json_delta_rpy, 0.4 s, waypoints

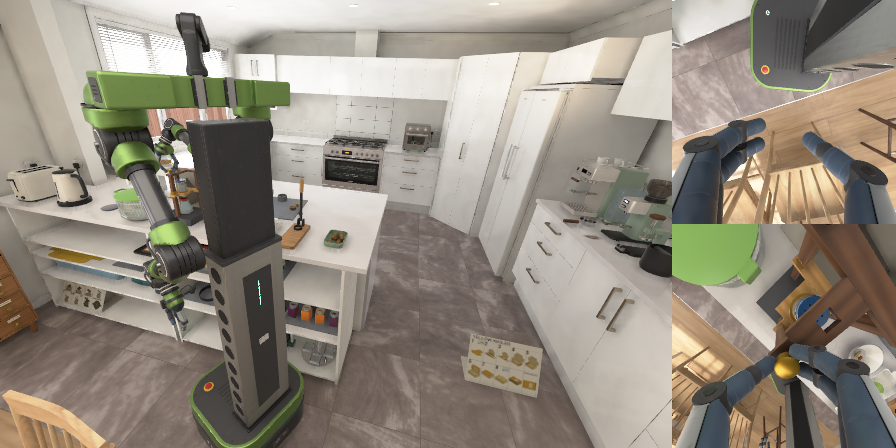R 771 -138 1225, 0 -1 -100, -23 -97 1, 16, tips 0 -16 143, 12 14 144, -12 19 146. L 37 220 840, 0 0 -100, -100 0 0, 40, tips 0 29 145, 12 -28 146, -12 -28 146. Base. Camera -902 491 1675, 55 -71 -44, -78 -62 4

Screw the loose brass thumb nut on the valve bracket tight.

{"right": {"position": {"x": -0.1, "y": 1.4, "z": -1.3}, "rotation": {"roll": 0.6, "pitch": 0.0, "yaw": -55.3}, "grip": 0.01, "thumb": {"thumb_x": 0.0, "thumb_y": 17.3, "thumb_z": -8.1}, "index": {"index_x": 0.0, "index_y": -12.4, "index_z": -4.6}, "middle": {"middle_x": 0.0, "middle_y": -18.1, "middle_z": -6.9}}, "left": {"position": {"x": -0.5, "y": -0.1, "z": -0.3}, "rotation": {"roll": 0.1, "pitch": 0.0, "yaw": 0.0}, "thumb": {"thumb_x": 0.0, "thumb_y": 0.8, "thumb_z": 0.9}, "index": {"index_x": 0.0, "index_y": -0.3, "index_z": 0.6}, "middle": {"middle_x": 0.0, "middle_y": -0.3, "middle_z": 0.6}}, "base": {"forward": 0.3, "left": 0.3, "turn_left": 0.0}}
